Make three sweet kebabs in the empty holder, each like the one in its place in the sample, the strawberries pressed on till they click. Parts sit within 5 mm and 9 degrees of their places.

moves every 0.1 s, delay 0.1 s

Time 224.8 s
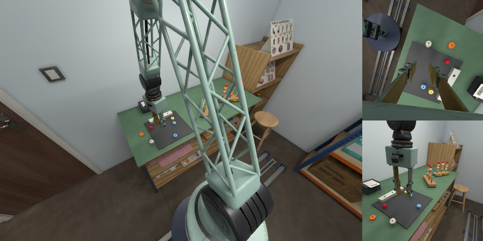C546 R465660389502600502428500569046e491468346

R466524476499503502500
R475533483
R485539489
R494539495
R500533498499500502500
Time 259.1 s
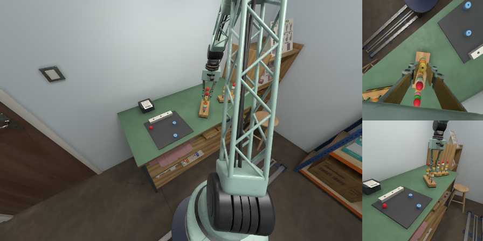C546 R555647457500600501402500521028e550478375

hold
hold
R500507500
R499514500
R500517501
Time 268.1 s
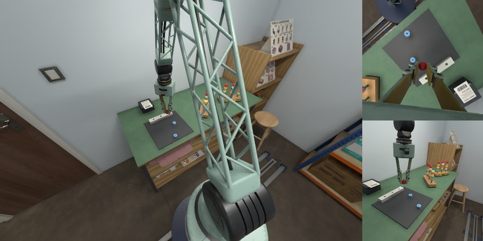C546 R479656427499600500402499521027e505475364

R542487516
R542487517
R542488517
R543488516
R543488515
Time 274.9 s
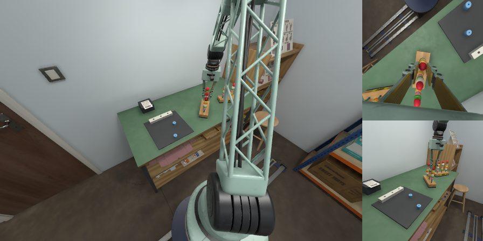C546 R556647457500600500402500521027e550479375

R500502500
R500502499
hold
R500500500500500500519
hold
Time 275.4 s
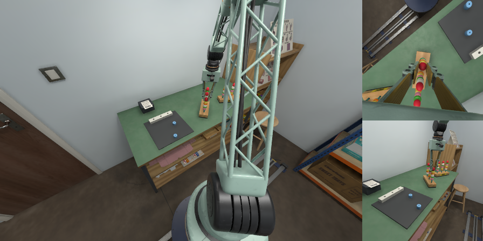C546 R556648457500600500402500521027e550479375

hold
hold
hold
hold
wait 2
R500497500
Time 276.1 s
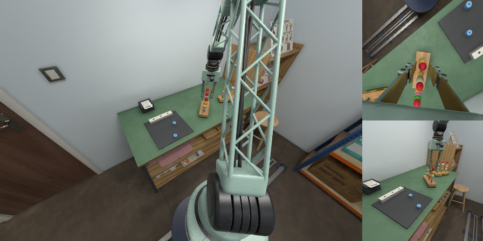C546 R556648457500600500402500521046e550479375

R500494500
R499492500
R499492500
R500489500
R500486500500500500508
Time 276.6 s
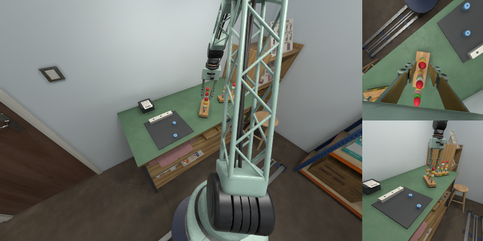C546 R555645457500600500402500521046e550478374

R500483501
R500481501500500500522
R500481500
R499481499500500500527
R497482499
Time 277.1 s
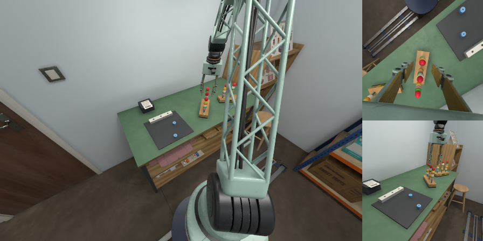C546 R555635457500600501402500521071e549474369

R495483500500501500519
R490486501500506499500
R486488501501511498519
R482493502503514498500
R481497502503514498519
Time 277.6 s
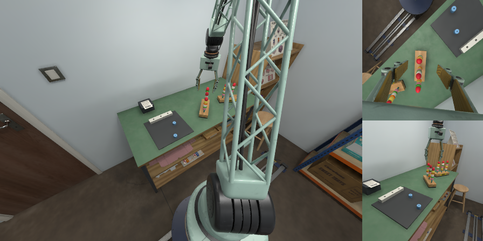C546 R550627457502600503405501532109e546470363

R480500502503514498500
R481501502503514498519
R481501501503514498500
R481501502503514498519
R481500501503514498500
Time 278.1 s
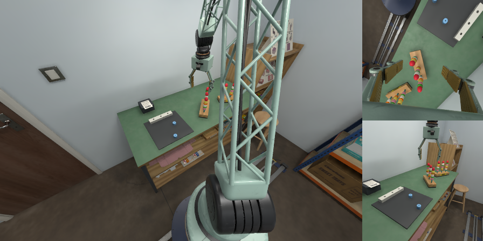C546 R540627458508599507418503557140e539468361

R482500500503515498519
R481501501503514498500
R481501502503514498515
R481501502503514498500
R482500501503513498500
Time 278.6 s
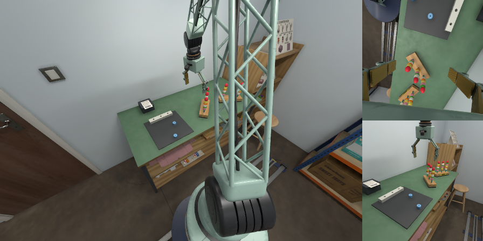C546 R530627459514599509437502578176e531468361

R484500501502511498500
R487501501502509499500
R491501501501506500500
R494500500501504500500
R496500500
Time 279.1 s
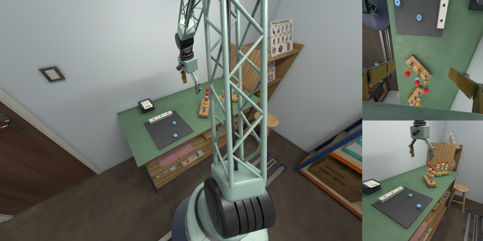C546 R523628459519598510452500588176e525470362

R498500500500501500500
hold
hold
hold
hold
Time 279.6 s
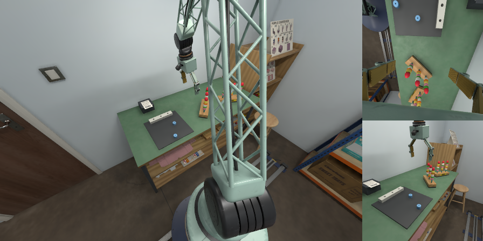C546 R522628459519598510454500589176e524470362

hold
hold
hold
hold
hold
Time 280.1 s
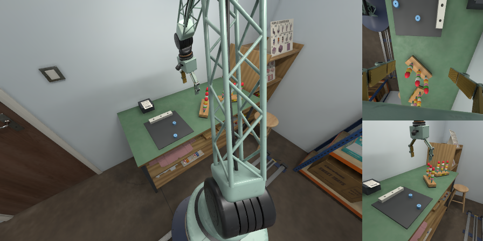C546 R522628459519598510454500589176e524470362

done
